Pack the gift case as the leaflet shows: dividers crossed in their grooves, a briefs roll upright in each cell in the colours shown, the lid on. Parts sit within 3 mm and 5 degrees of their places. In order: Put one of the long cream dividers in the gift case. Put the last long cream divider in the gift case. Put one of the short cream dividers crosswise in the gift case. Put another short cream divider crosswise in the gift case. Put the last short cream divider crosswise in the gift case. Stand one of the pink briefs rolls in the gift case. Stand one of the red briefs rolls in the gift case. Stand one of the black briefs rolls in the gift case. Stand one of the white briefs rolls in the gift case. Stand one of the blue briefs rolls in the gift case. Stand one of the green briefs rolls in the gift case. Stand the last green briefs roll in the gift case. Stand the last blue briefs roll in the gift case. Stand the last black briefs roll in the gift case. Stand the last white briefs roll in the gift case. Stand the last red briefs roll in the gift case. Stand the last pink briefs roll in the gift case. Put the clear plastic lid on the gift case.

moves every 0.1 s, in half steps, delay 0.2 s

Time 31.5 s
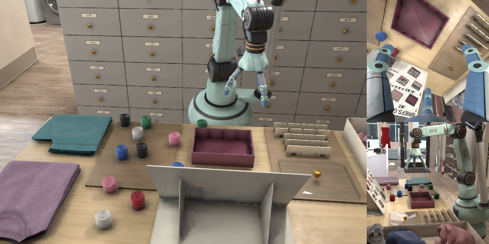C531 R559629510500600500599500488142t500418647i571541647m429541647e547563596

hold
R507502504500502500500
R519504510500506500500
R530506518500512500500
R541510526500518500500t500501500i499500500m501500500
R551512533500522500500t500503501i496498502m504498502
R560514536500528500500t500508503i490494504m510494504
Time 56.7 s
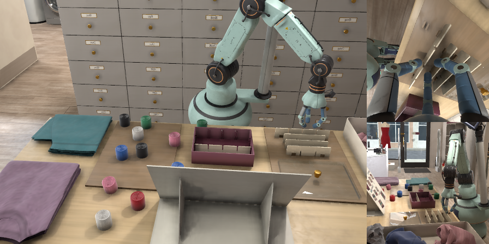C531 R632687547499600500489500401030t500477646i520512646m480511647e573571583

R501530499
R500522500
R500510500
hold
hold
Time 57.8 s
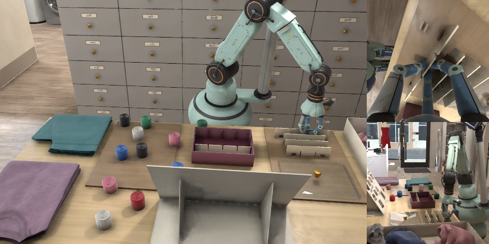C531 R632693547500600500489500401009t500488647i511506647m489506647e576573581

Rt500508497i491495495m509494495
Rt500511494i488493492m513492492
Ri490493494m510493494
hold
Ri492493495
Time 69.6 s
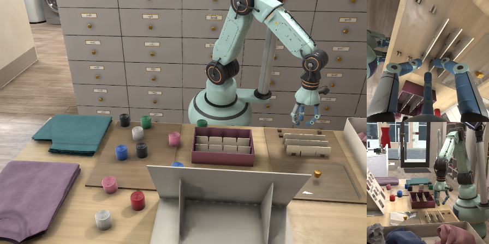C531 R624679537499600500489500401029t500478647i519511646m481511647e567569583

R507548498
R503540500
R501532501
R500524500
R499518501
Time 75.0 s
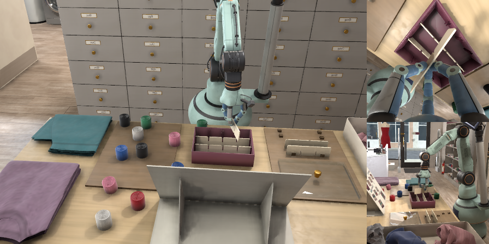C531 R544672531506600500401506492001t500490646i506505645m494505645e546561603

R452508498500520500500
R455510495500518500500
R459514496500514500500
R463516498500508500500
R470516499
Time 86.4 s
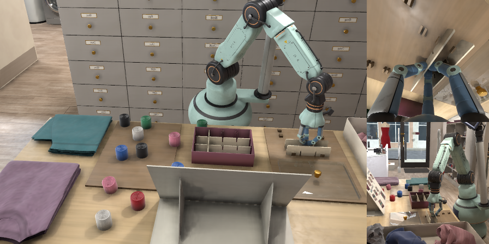C531 R625693527500600500490500401001t500490646i507505644m494504645e574576573

Ri492494495
R500496500
R501486501
R501474501
R500466500
R500458500i491494494m509494494
R501450501
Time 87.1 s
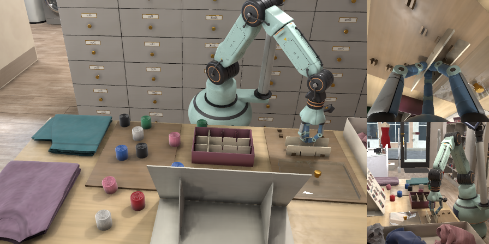C531 R625688527500600500490500401001t500490646i507504644m494504645e573575575

R493448502500502500500
R476448499501508501500
R455456498501516501500
R435470501501526501500
R426482501503532500500
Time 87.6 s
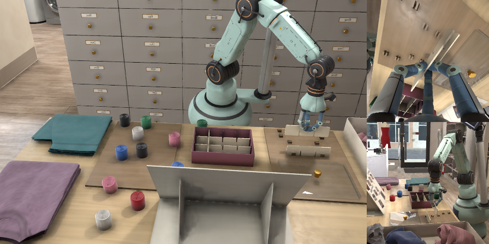C531 R620674527500600500484500401001t500490646i507504644m494505644e566570581

R429490501501534499500
R435494501500536500500
R441494501501536501500
R443496501503536500500
R442498499503536500500
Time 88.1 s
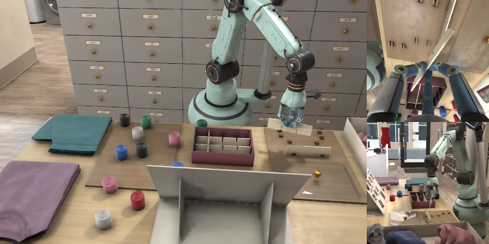C531 R601671527501600501453501412001t500490646i506504644m494505644e556566588

R443496498501536501500
R446498501500534500500
R446500501500534500500
R446500501503536500500
R448498499503536500500
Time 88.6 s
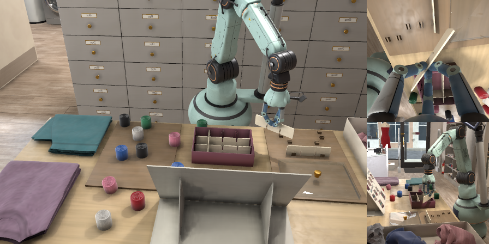C531 R584671527503600502424503435001t500490646i506504644m494504644e550564593

R449498501500534500500
R448498502500534500500
R445500502500536500500
R446502501500536500500
R448502499500532500500
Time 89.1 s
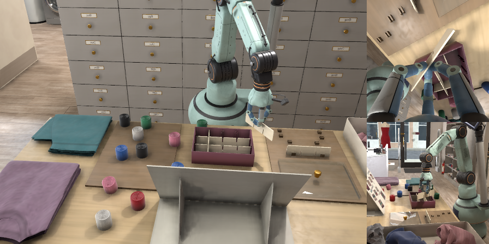C531 R570670528505600501407505465001t500490646i506504644m494504644e547562598

R446502501501530499500
R449504501501528499500
R450504499500526500500
R452506498499526501500
R453510499500524500500
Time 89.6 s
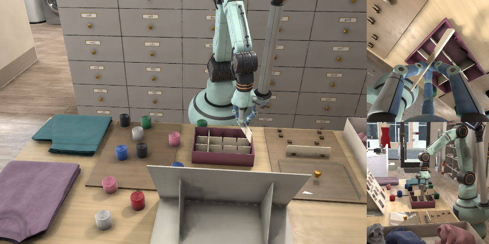C531 R557671528507600501401507489001t500490646i506504644m494504644e546562600

R456512502500520500500
R459514502500516500500
R460512501500514500500
R466514500501510501500
R475516500
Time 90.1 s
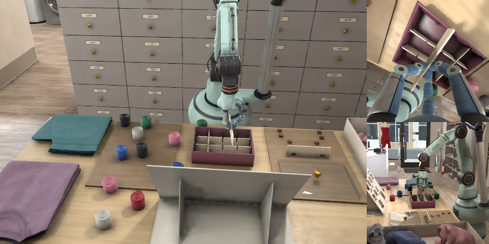C531 R544675528508600499401508509001t500490646i506504644m494504644e546562599

R482516502499502501500
R487516502
R493512502
hold
hold
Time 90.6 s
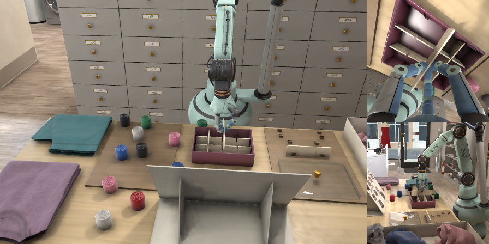C531 R540679528507600499401507510001t500490646i506504644m494504644e545563597

hold
R500500500
R499502499
R499504499503500500500
R499504499503502500500
R499504499
R500504500
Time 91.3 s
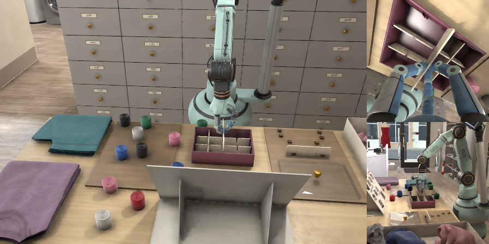C531 R540679528507600500401507510001t500490646i506504644m494504644e545563595

R503506500
R501506499
R500506500
R500506500
R500506500
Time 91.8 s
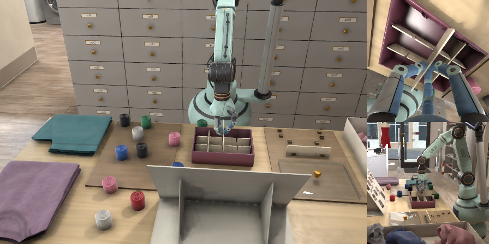C531 R540681528507600500401507511001t500490646i506504644m494504644e545563594

R500506500
R500508500
R500508500
R500508500
R500510500
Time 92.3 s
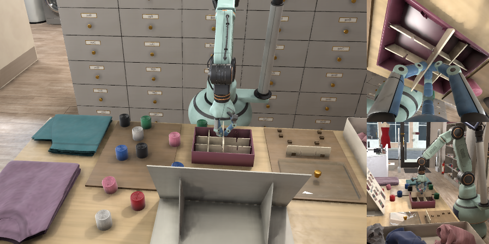C531 R540683528507600500401507511001t500490646i506504644m494504644e545564593

R501512499
R500510500
R500510500
R500510500t500509495
R500510500
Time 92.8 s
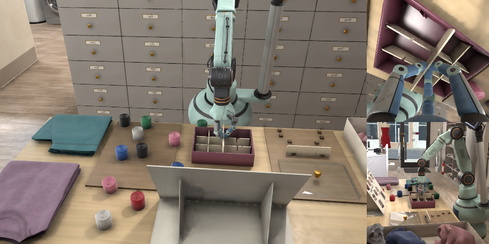C531 R540685528507600500401507511001t500490646i506504644m494504644e544564591

R500510500
R500510500
R499510501
R499512501
R500510500
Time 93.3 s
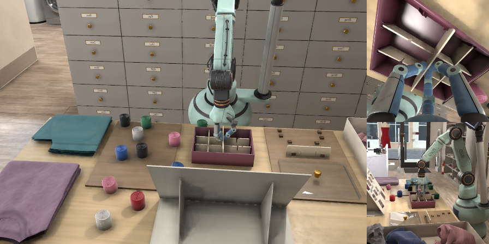C531 R540688528507600500401507511001t500490645i506505644m494505644e544565589

R500510500
R500510500
R501508499
R503506500
R501506501
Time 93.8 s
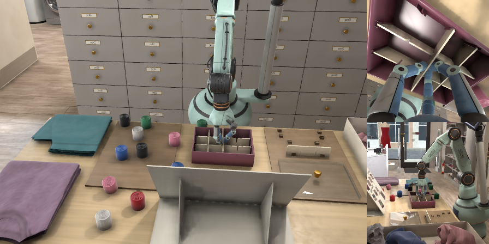C531 R540691528507600500401507511001t500490645i506505644m494505644e544566587

hold
hold
hold
R500498500t500504498i496497497m505497497
Rt500501500i499500500m501500500
R499494499t500498500i502501500m498501500
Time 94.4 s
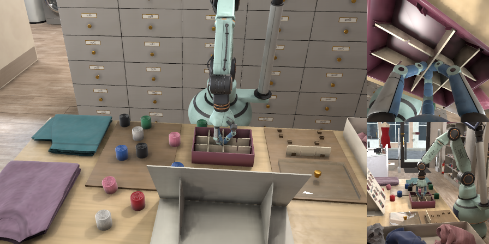C531 R540692528507600500401507511002t500490645i507505644m494505645e544566587

R499492499t500499500i501500500m499500500
R500488500t500498499i502501499m498501499
R500484500t500500499i500500499m500500499
R500480500t500490500i508504501m490505501
R500478500i510505502m489505502
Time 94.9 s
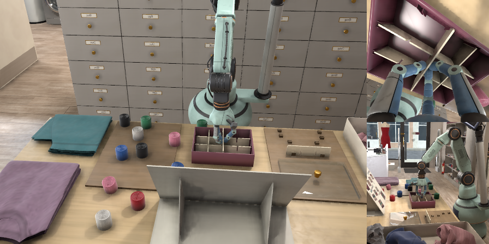C531 R540689528507600500401507511006t500487645i508506644m492506644e544565589

R503476500500498500500t500492501
R510472498500496500500t500497501i506503502
R525468497500490500500i503501501m497501501
R540466497501484501500
R549468495501476501500
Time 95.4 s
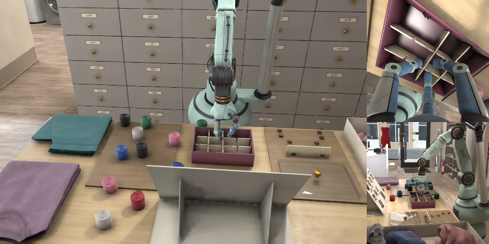C531 R543682528507600500400507507028t500478646i519511646m482511646e545563594

R556472494500472500500
R561478492500468500500
R563480489500466500500
R561486489500466500500
R558488489500464500500
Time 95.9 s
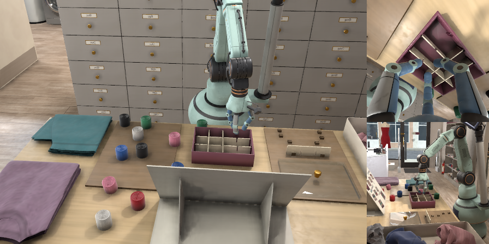C531 R558674526505600502402505480029t500478647i519511646m481511647e547563596

R556492491500464500500
R555494492499466501500
R558494492497466500500
R558496492499466499500
R558498492500466500500
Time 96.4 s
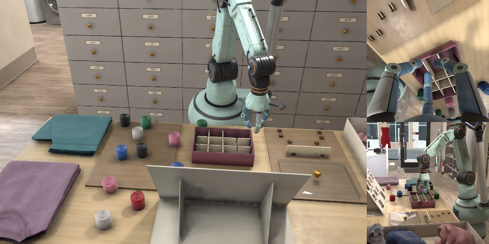C531 R574672523502600502414503449029t500478647i519511646m481511647e549564592

R556496491500464500500
R555496492500464500500
R554498491499466499500
R556500491499466499500
R559500491497466500500
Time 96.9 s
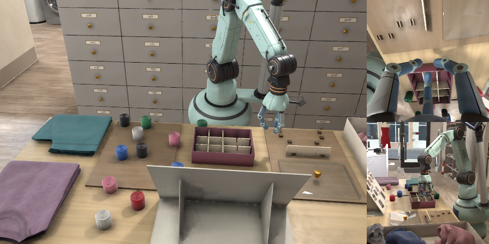C531 R589671521501600502436502423029t500478647i519511646m481511647e554566587

R561502492499466501500
R562502493500466500500
R564504492499466499500
R568506491499466499500
R571510490499466499500
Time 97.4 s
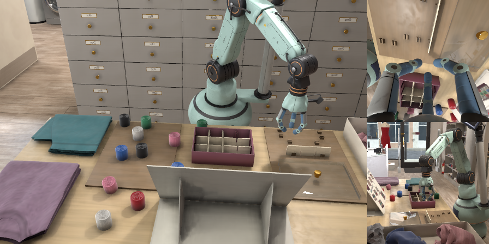C531 R606672518500600501464501407029t500478647i519511646m481511647e561569581

R568518493499470499500
R554536496499476499500
R537552497499484499500
R520556497
R510552498
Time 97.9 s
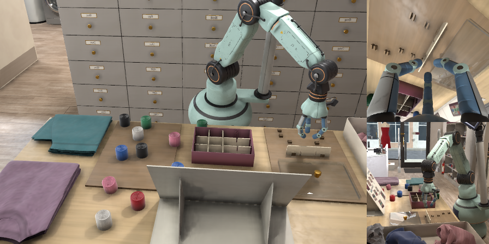C531 R622679517500600500489500401029t500478647i519511646m481511647e571575573

R504544499
R503538497
R501530499
R500520500
R499512501
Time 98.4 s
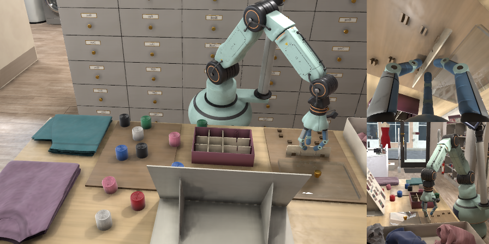C531 R624692516500600500489500401029t500478647i519511646m481511647e575580569

hold
hold
hold
Rt500512500i490494500m510494500
hold
Rt500502499i497498499m503498499
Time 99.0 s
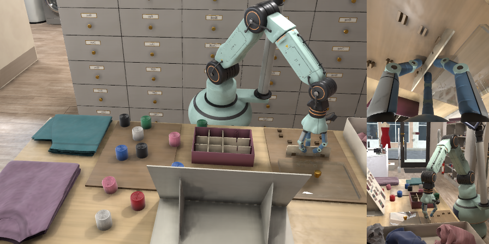C531 R623693516500600500489500401025t500480647i518510647m482511647e575580568

Rt500505497i492495496m508495496
Rt500503499i497498498m503498498
Rt500508498i492496497m508495497
Rt500510497i490494495m511494495
Rt500510495i489493493m512493493
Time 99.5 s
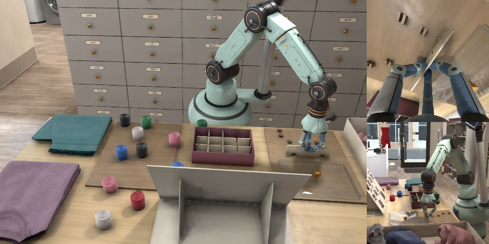C531 R623693516500600500489500401004t500489646i507505644m492505645e575580568

Ri491493495m510493494
Rt500510495m509493494
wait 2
R500492500
R500482500
R500472500
R500464500
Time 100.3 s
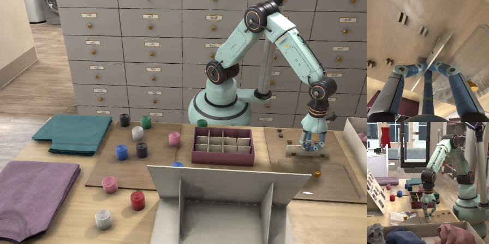C531 R623691516500600500489500401001t500490646i506505645m494505645e575579569

R500456500
R497450500i492492494m508492494
R489446500500506500500
R477448503501516501500
R460460503501524501500
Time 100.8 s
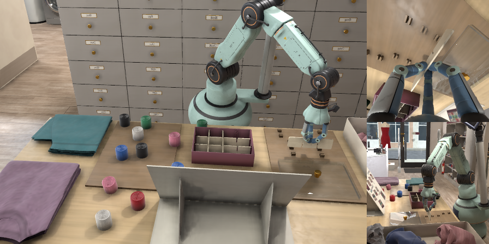C531 R622678516500600500487500401001t500490646i506504644m494504645e571575574

R449476506501530499500t500509495i491494494m509494494
R445486508501534499500
R446490509503536500500
R448492508503536500500
R451494508501534501500
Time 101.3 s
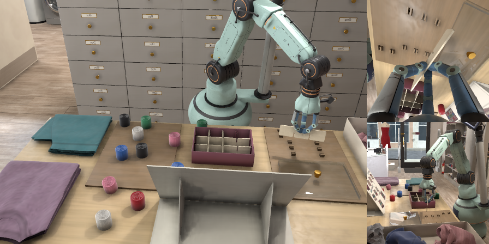C531 R611672518501600501463501407001t500490646i506505644m494505645e562570580

R451496508501534501500
R453498508503534500500
R455498506501534499500
R456498505500534500500
R455500506501534501500
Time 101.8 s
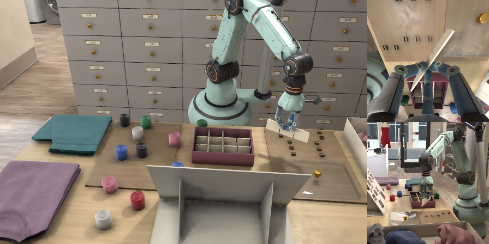C531 R597671520502600502435503424001t500490646i506505644m494505645e556567585

R455500506503534500500
R455500506501536499500
R455500506500536500500
R455500509500534500500
R455500509500532500500
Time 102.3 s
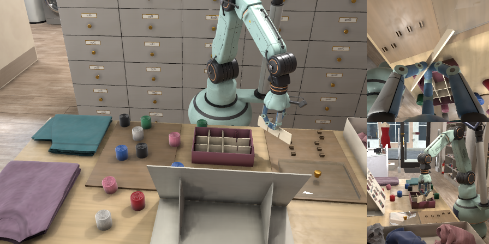C531 R584671522504600502412504453001t500490646i506505644m494505645e551565590

R455502506500532500500
R456504505501530499500
R458504503501528499500
R458504506500528500500
R459504508500526500500
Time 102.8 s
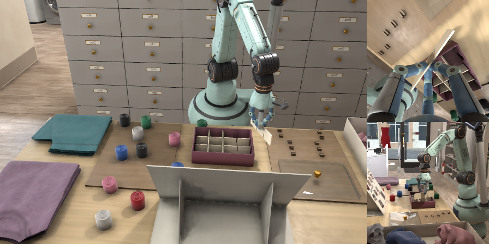C531 R573671524506600501402506479001t500490646i506505644m494505645e548563594

R462504508500522500500
R465506505500520500500
R465510505500518500500
R468512505500518500500
R470514505500514500500
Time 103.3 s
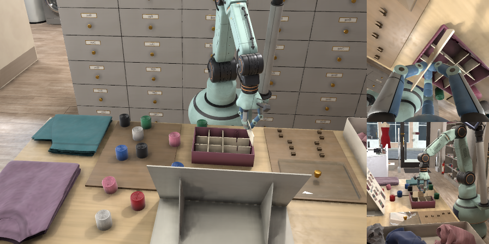C531 R562673525507600500400507501001t500490646i506505644m494505645e547562597

R475516503500508500500
R480518503
R487518502
R492514500499500501500
R494508500
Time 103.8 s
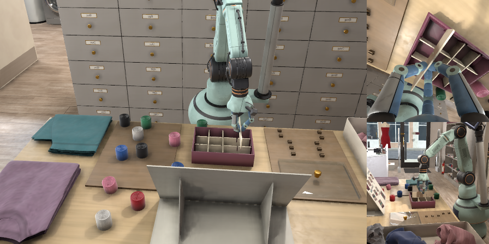C531 R555677526507600499401507510001t500490646i506505644m494505645e546563596

hold
hold
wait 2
R500502500
R500504500500502500500
R499506499
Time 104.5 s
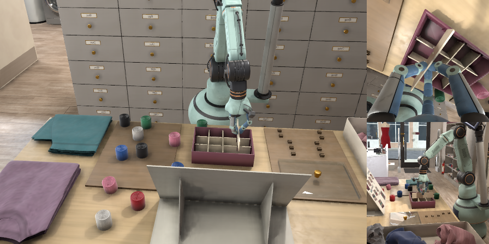C531 R554678526507600499401507510001t500490646i506505644m494505645e546563596

R497504500
R499504501
R500506500
R501506499
R501506499
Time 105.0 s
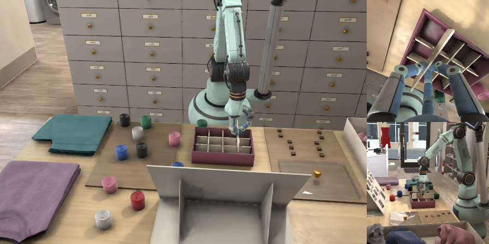C531 R554680526507600499401507510001t500490646i506505644m494505645e546563595

R500506500
R500508500
R500508500
R500508500
R499506501
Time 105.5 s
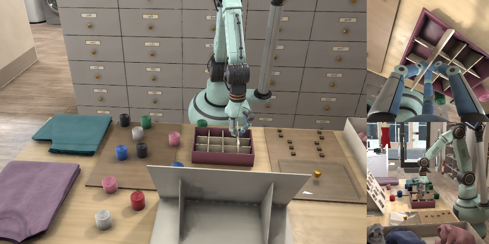C531 R554682526507600499401507510001t500490646i506505644m494505645e546563593

R499508501
R500510500
R499510499
R499510499
R500510500
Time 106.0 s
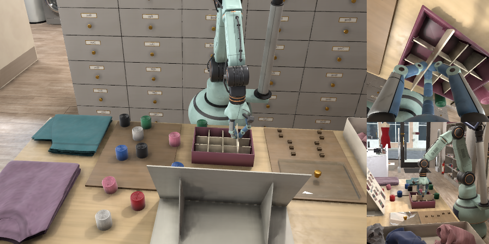C531 R554684526507600499401507510001t500490646i506505644m494505645e546564592

R501510499
R501510499
R500510500
R500510500
R500510500
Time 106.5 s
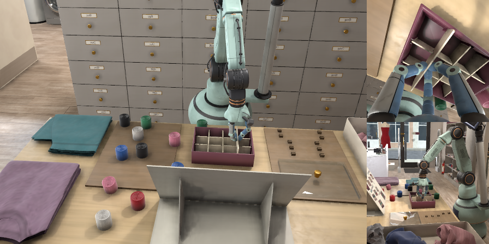C531 R554687526507600499401507510001t500490646i506505644m494505645e546565590

R500510500
R500512500
R500510500
R500510500
R500510500
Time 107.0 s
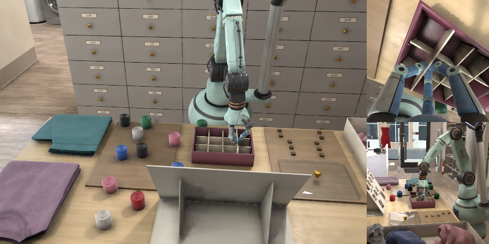C531 R554690526507600499401507510001t500490646i506505644m494505645e546565587

R500510500
R500508500
hold
hold
hold
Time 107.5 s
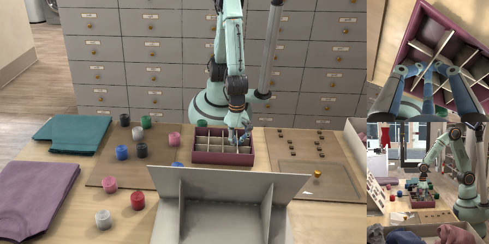C531 R554692526507600499401507510001t500490646i506505644m494505644e546566586

hold
Rt500507497i494495496m507495496
R499498501t500502499i498498499m502498499
R499494501t500499500i501501500m499501500
R499492501
